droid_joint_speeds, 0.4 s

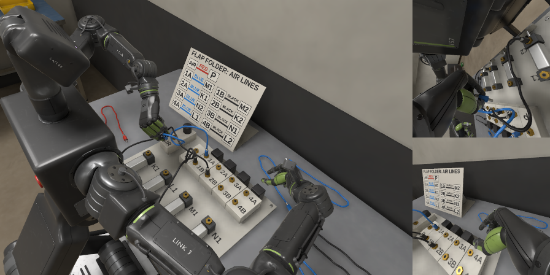R joints 60 79 -64 90 132 -54 -7, 471 -335 159, -16 66 -73, 97 24 0, 14, tips 15 27 124, 15 67 125, 6 44 74, -10 40 66, -22 39 60. L joints 103 41 -99 129 -56 41 88, 289 -21 195, 33 -52 -79, 88 47 6, 0, tips 6 -37 123, 17 -55 124, 7 -45 63, -10 -43 56, -22 -42 51. Torso joints 412. Base. Camera -28 -564 826, 48 51 -71, 76 -64 6

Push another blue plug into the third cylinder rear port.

[0.01, 0.00, 0.00, 0.01, -0.01, 0.00, 0.01, 0.86, 0.000, 0.000, 0.000, 0.000, 0.000, 0.000, 0.000, 0.000, 0.000, 0.000, 0.000, 0.000, 0.000, 0.000, 0.000, 0.28, -0.57, -0.67, 0.16, -0.93, -1.12, 0.92, 1.00, 0.000, 0.000, 0.000, 0.000, 0.000, 0.000, 0.000, 0.000, 0.000, 0.000, 0.000, 0.000, 0.000, 0.000, 0.000, -0.003, 0.000, 0.000, 0.000]
